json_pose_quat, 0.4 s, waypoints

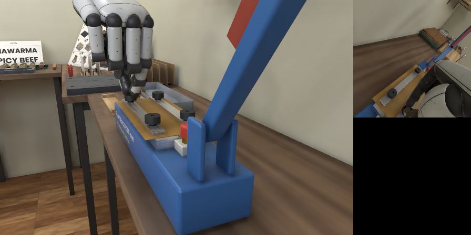R 520 -28 110, 2 0 -100, 30 -96 1, 0, tips 20 56 174, 24 76 176, 9 63 94, -14 59 84, -31 57 76. Base. Camera 411 -507 205, 37 88 -31, 92 -39 0
{"arm": {"position": [0.520, -0.028, 0.110], "rotation": [0.002, 0.989, 0.150, 0.011], "gripper": 0.000, "thumb": [0.020, 0.056, 0.174], "index": [0.024, 0.076, 0.176], "middle": [0.009, 0.063, 0.094], "ring": [-0.014, 0.059, 0.084], "little": [-0.031, 0.057, 0.076]}, "base": [0.000, 0.000, 0.000]}

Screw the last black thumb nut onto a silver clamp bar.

{"arm": {"position": [0.518, -0.026, 0.103], "rotation": [0.001, 1.000, -0.018, -0.001], "thumb": [0.023, 0.062, 0.172], "index": [0.025, 0.071, 0.174], "middle": [0.009, 0.063, 0.092], "ring": [-0.014, 0.060, 0.082], "little": [-0.030, 0.058, 0.075]}}
